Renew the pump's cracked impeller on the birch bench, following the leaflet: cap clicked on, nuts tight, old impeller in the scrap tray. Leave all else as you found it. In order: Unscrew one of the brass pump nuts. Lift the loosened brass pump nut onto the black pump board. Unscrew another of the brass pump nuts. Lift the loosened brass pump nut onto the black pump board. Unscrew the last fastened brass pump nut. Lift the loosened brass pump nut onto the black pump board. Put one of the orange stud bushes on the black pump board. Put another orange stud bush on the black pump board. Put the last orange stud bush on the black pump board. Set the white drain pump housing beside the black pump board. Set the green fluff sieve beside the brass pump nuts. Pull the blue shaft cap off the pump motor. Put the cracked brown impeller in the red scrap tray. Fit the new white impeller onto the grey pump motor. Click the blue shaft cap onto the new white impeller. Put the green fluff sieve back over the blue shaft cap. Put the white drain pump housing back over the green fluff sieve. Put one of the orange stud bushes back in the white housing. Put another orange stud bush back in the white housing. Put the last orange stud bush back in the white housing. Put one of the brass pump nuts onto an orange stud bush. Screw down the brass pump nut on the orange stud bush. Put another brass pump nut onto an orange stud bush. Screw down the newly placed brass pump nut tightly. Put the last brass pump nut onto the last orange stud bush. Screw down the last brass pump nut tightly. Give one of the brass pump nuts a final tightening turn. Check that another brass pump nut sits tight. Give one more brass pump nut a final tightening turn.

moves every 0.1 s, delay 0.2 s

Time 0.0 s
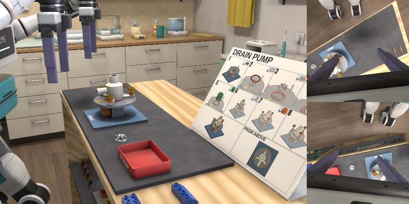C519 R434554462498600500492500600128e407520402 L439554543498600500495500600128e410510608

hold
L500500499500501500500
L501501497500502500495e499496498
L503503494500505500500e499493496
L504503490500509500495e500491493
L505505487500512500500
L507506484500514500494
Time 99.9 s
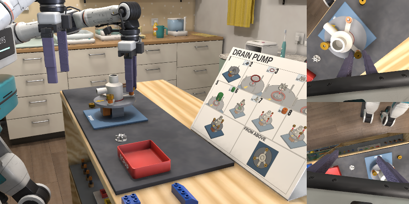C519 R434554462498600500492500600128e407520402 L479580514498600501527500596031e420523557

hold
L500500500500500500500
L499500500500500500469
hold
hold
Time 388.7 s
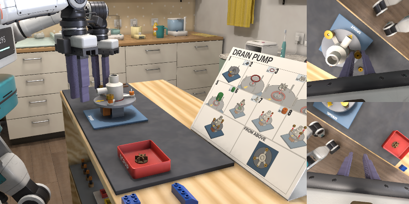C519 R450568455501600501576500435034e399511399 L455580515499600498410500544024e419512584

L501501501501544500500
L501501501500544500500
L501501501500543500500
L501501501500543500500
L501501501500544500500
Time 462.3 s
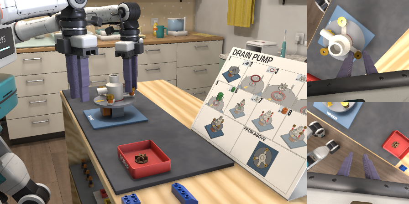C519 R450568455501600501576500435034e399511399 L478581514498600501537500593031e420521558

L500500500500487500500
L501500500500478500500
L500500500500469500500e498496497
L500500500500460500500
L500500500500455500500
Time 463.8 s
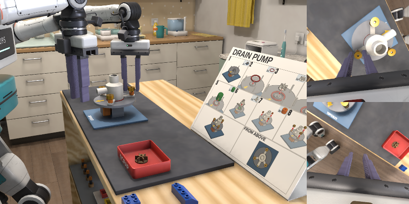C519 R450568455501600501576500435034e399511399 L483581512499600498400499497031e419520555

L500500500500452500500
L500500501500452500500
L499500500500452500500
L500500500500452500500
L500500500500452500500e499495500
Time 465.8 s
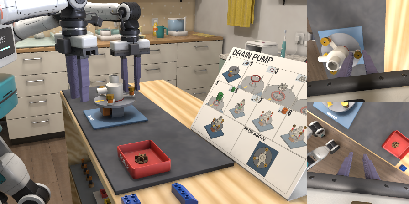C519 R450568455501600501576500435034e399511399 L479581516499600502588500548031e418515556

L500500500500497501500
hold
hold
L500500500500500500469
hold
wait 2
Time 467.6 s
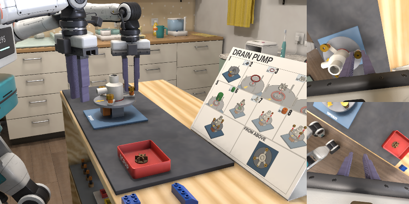C519 R450568455501600501576500435034e399511399 L480581517499600502599500516024e418517555

L500500500500548500500
L500500500500548500500
L500500500500548500500
L500500500499548500500
L500500501499548500500
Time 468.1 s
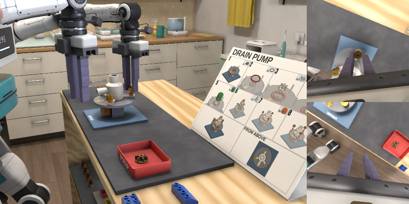C519 R450568455501600501576500435034e399511399 L482581517502600502572500431024e419518555

L500500501500548500500e499498501
L500500501500548500500
L500500500500548500500
L501500500500549500500
L501500500500549500500
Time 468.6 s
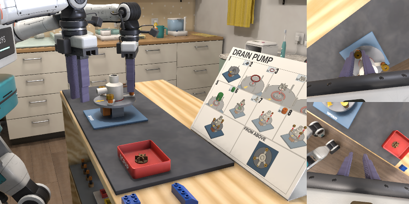C519 R450568455501600501576501435034e399511399 L484581516502600500488500401024e419518556

L500500500500548500500
L500500500500548500500
L500500500500548500500
L500500500500548500500
L500500500500548500500
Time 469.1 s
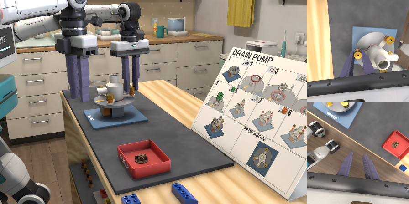C519 R450568455501600501576500435034e399511399 L484581513501600498413500450024e419519556

L500500500500548500500
L500500500500548500500
L500500500500548500500
L500500499500548500500
L500500499500548500500
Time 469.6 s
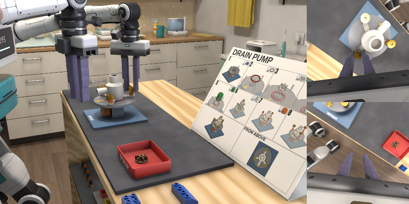C519 R450568455501600501576500435034e399511399 L482581512499600498408500539024e420519557

L500500500500548500500
L500500500500548500500
L500500500500547500500
L500500500500535500500
L500500500500516500500
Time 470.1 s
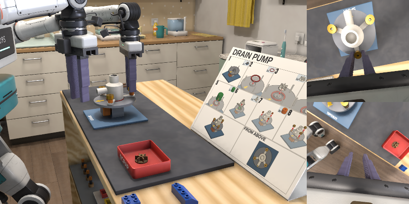C519 R450568455501600501576500435034e399511399 L479581513498600500476500597024e420520557

L500500500500504500500
hold
hold
L500500500500512500500
L500500500500523500500
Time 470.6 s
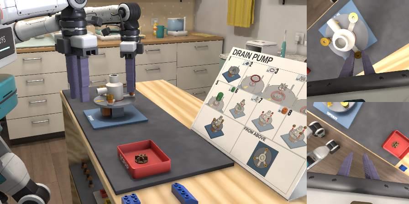C519 R450568455501600501576500435034e399511399 L479581513498600500509500600024e420521558

L500500500500521500500
L500500500500513500500
L500500500500506500500
hold
hold
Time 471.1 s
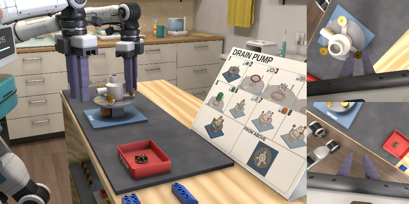C519 R450568455501600501576500435034e399511399 L479581514498600501537500593024e420521558

L500500500500500500514
L500500500500500500507
hold
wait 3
L500500500500499500500
L500500500500495500500
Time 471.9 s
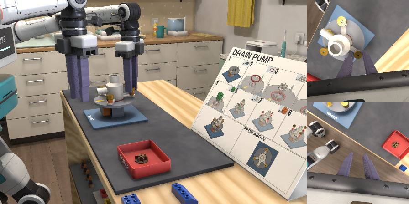C519 R450568455501600501576500435034e399511399 L479581514498600501538500593031e420521558

L500500500500491500500
L500500500500483500500
L500500500500474500500
L500500499500464500500
L500500499500457500500e498496497
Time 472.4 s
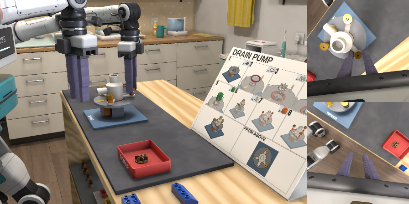C519 R450568455501600501576500435034e399511399 L479581514498600500517500598031e420521558

L500500500500454500500
L500499501500453500500
L500500500500452500500
L500500500500452500500
L500500500499452500500
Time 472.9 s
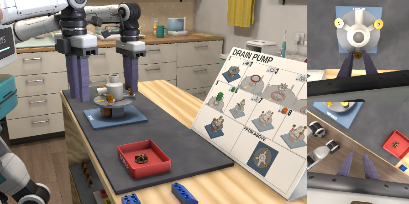C519 R450568455501600501576500435034e399511399 L480581512498600499438500578031e419520556

L500500500499452500500
L500500500500452500500
L500500500500452500500
L500500500500452500500
L500500501500452500500
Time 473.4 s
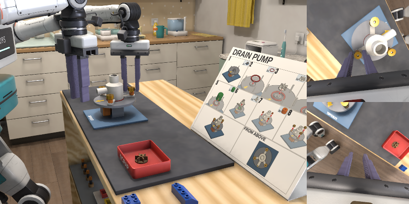C519 R450568455501600501576500435034e399511399 L483581512500600498400500497031e419519556

L500500500500452500500
L500500500500452500500
L500500500500452500500
L500500500500452500500
L500500500500452500500
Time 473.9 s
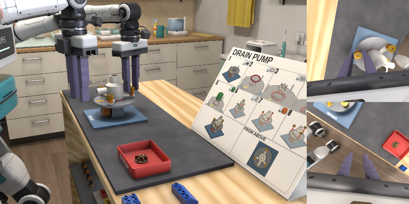C519 R450568455501600501576500435034e399511399 L484581514502600498442500418031e419519556

L500500499500452500500
L500500499500452500500e498495498
L500500500500452500500
L500500500500452500500
L500500500500452500500
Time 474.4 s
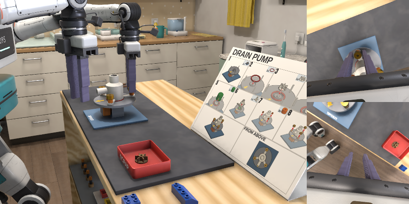C519 R450568455501600501576500435034e399511399 L483581517502600500531500405031e419518556

L500500500500452500500
L500500500500452500500
L500500501500452500500
L500500500500452500500
L500500500500452500500
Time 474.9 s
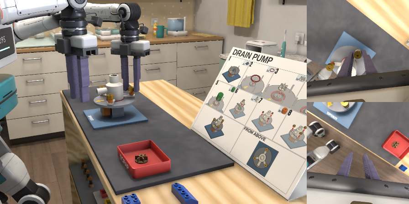C519 R450568455501600501576500435034e399511399 L481581517501600502595499468031e418517556

L500500499500455500500
L500500500500462500500
L500500500500469500500
L500500500500479501500
L500500500500488501500
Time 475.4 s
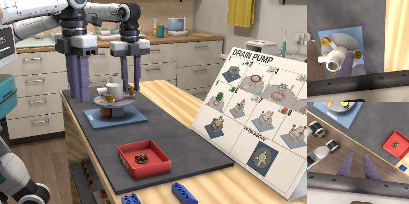C519 R450568455501600501576500435034e399511399 L479581516500600502588499547031e418516555

L500500500500494500500
hold
hold
L500500500500500500470
hold
hold
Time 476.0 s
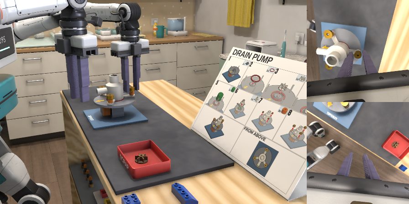C519 R450568455501600501576500435034e399511399 L479581515499600502579500562031e418516554

hold
L500500500500501500500
L500500500500505500500
L500500500500510500500
L500500501500517500500
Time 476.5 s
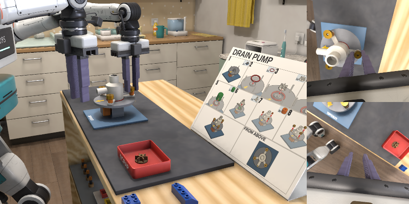C519 R450568455501600501576500435034e399511399 L479581515499600502579500561024e418516554

L500500501500526500500
L500500501500536500500
L500500500500542500500
L500500500500546500500
L500500500500548500500
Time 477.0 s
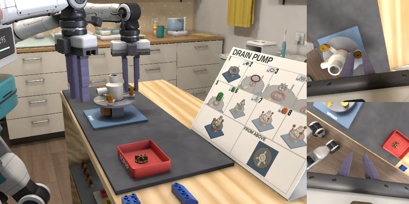C519 R450568455501600501576500435034e399511399 L480581516500600503599500515024e418516555

L501500501500548500500
L501500501500548500500
L501500501500548500500
L501500500500548500500
L501500500500548500500
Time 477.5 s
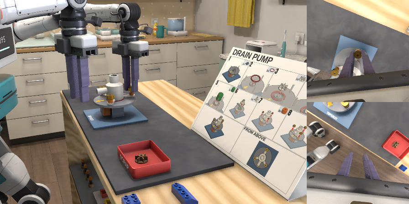C519 R450568455501600501576500435034e399511399 L482581517502600502572500431024e419517556

L501500500500548500500
L501500500500548500500
L501500500500548500500
L501500500500548500500
L501501500500548500500
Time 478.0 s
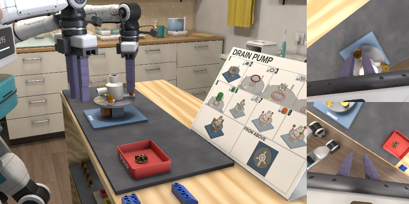C519 R450568455501600501576500435034e399511399 L484581516502600500488500401024e419519556

L501501499500548500500
L501501499499548500500e500497501
L501500499499548500500
L501500499500548500500
L500500499500549500500
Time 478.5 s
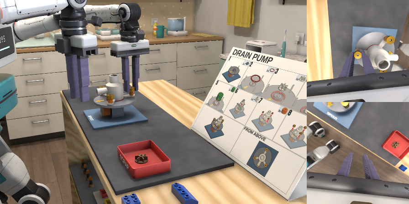C519 R450568455501600501576500435034e399510399 L484581514501600498414500450024e419519556

L500500499499549500500
L500500498499548500500
L500500498500548500500
L500500499500548500500
L499500499500548500500
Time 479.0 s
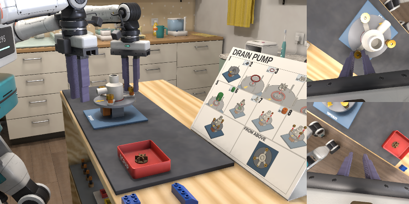C519 R450568455501600501576500435034e399510399 L482581512499600498408500539024e420519557

L499500499500548500500
L499500499500548500500
L499500499500548501500
L499500499500544501500
L499500499500526500500
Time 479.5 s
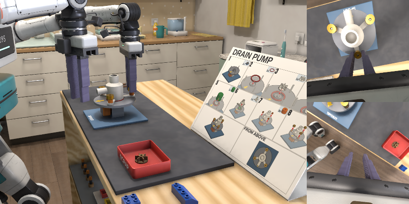C519 R450568455501600501576500435034e399510399 L480581513498600500476500597024e420520558

L499500500500509500500
hold
hold
L499500500500512500500
L499500500500523500500
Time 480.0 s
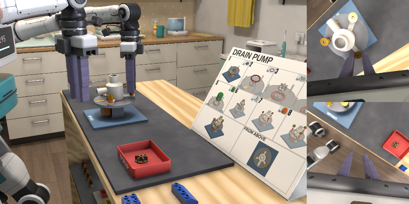C519 R450568455501600501576500435034e399510399 L479581513498600501509500600024e420520557

L499500500500520500500
L499500500500512501500
L499500500500506501500
hold
L499500500500500500500
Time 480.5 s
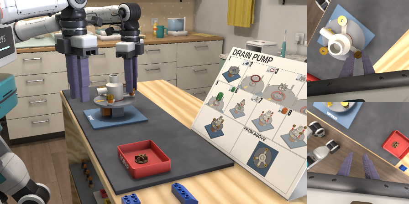C519 R450568455501600501576500435034e399510399 L479581514498600501537500593024e420521557

hold
hold
L499500500500500500515
L499500500500500500508
hold
hold
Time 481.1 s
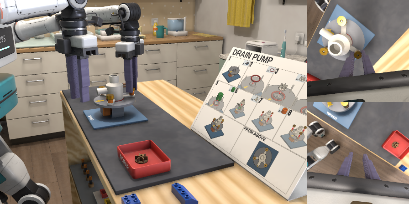C519 R450568455501600501576500435034e399510399 L479581514498600501538500593024e420521558

hold
hold
L500500500500499500500
L500500500500496500500
L501500500500491500500
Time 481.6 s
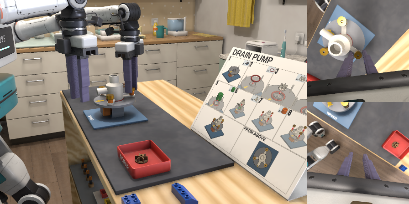C519 R450568455501600501576500435034e399510399 L479581514498600501537500593032e420521558

L501500500500482500500
L500500500500473500500
L500500501500465500500
L500500501500458500500
L500500500500454500500
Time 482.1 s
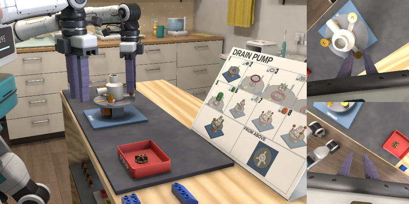C519 R450568455501600501576500435034e399510399 L479581513498600500504500600032e420521557

L500500499500452500500
L500500500500452500500
L500500500500452500500
L500500500500452500500
L500499500500452500500e497495500
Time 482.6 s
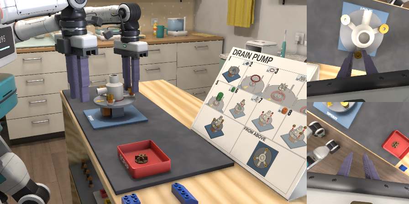C519 R450568455501600501576500435034e399510399 L481581512498600499425499566032e420520557

L500499500500452500500
L500500500500452500500
L499501500500452500500
L500500500500452499500
L500499500500452499500
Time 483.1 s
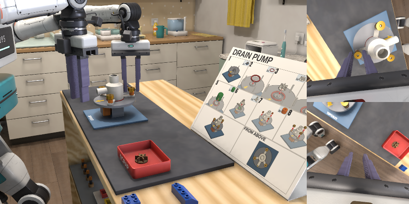C519 R450568455501600501576500435034e399510399 L483581513500600498402499479032e419519556

L500500500500452500500
L500500500500452500500
L500501499500452500500
L500500500500452500500
L500500500500452500500
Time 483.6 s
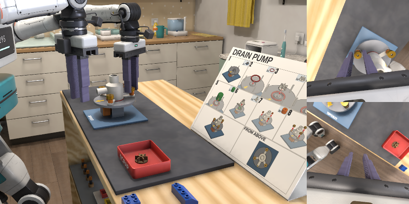C519 R450568455501600501576500435034e399510399 L484581515502600499458500409032e419518556

L500500500500452500500
L500500499500452500500
L500500500500452500500
L500500500500452500500
L500500501500452500500
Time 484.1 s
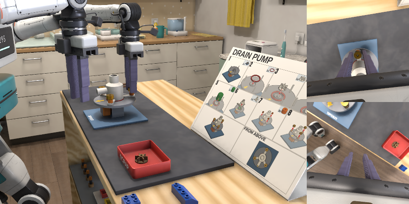C519 R450568455501600501576500435034e399510399 L483581517502600501548500412032e419518556

L500500500500452500500
L500500500500452500500e498496497
L500500500500452500500
L500499500500453500500
L500500500500455500500
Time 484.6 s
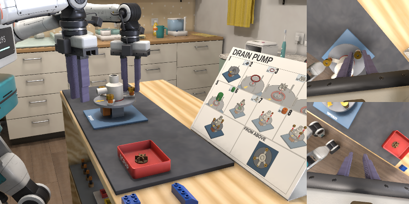C519 R450568455501600501576500435034e399511399 L480581517500600502599500486032e419517556

L500500500500461500500
L500500500500469500500
L500500500500479500500
L499500500500488500500
L499500500500494500500
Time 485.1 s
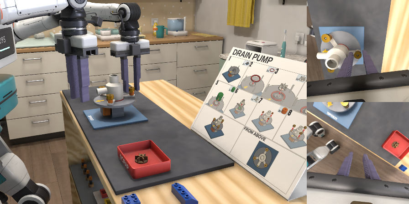C519 R450568455501600501576500435034e399511399 L479581516499600502583500555032e418515555

hold
hold
L500500500500501501469
hold
L500500500500500500500
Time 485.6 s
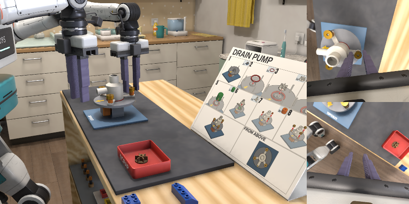C519 R450568455501600501576500435034e399511399 L479581516499600502579500562032e418515556

hold
hold
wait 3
L500500500500502500500
L500500500500505500500
L500500500500510500500
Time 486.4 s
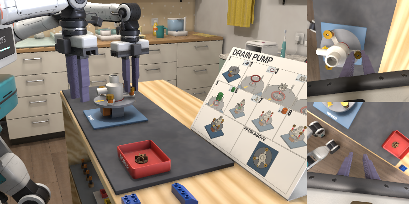C519 R450568455501600501576500435034e399511399 L479581516499600502579500562022e418516555

L500500500500515500500
L500500500500520500500
L500500500500525500500
L500500500500530500500
L500500500500534500500
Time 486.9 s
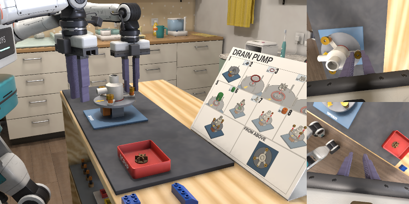C519 R450568455501600501576500435034e399511399 L479581516499600502591500542022e418516555

L500500500500538500500
L500500500500541500500
L500500500500542500500
L500500500500542500500
L500500500500542500500
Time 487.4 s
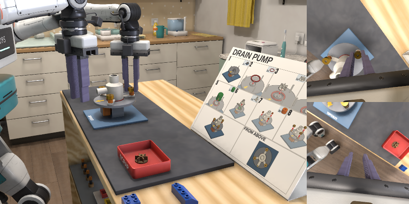C519 R450568455501600501576500435034e399511399 L480581517501600502597500475022e418517556

L500500500500542500500
L500500500500542500500
L500499500500542500500
L501499500500542500500
L501499500500542500500
